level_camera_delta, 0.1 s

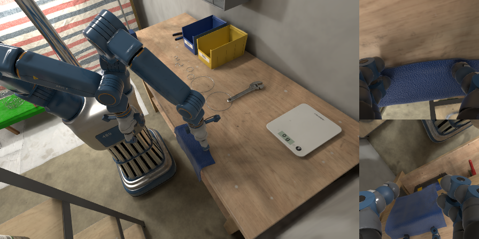R -253 540 367, 0 100 0, 8 0 100, 50, tips 0 -37 116, 15 36 117, -15 36 118. L -4 617 365, 9 99 6, 31 3 -95, 83, tips 0 53 116, 15 -53 117, -16 -52 117. Camera 642, -12 80 59, 99 14 0

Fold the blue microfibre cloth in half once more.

R501500500500500500501t500500500i500500500m500501500 L518502510501503501499t500499500i500500500m502500500
